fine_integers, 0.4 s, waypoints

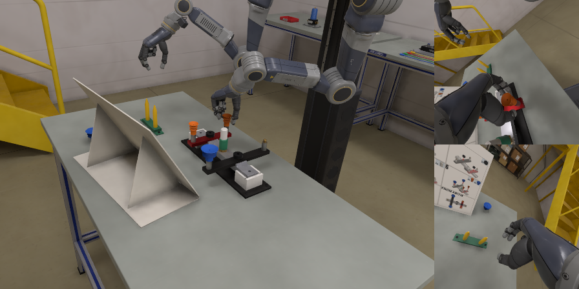R 425 -403 222, 0 0 -100, 97 -24 0, 37, tips 15 21 124, 23 72 125, 6 73 125, -10 41 66, -21 39 59. L 317 -78 120, 0 2 -100, -14 99 2, 43, tips 15 -18 124, 24 -76 125, 6 -76 125, -10 -40 58, -22 -40 54. Base. Camera 962 791 635, -50 -71 -50, -83 55 5
42531,-40330,22157,-24745,-19341,-12,3654,1518,2099,12433,2345,7231,12507,603,7276,12510,-986,4063,6579,-2145,3871,5927,31670,-7842,11956,2212,-31310,-258,4286,1535,-1797,12410,2414,-7606,12501,572,-7562,12468,-990,-4039,5839,-2178,-4019,5394,0,0,0

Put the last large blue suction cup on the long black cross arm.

43085,-40217,21957,-24743,-19337,-5,4972,1518,1199,12433,2345,8131,12507,603,8126,12510,-990,4071,6534,-2122,3863,5920,31670,-7842,12556,2220,-31304,-245,4819,1541,-1562,12408,2368,-7907,12513,570,-7901,12451,-1010,-3999,6331,-2094,-3841,5661,-66,30,-3
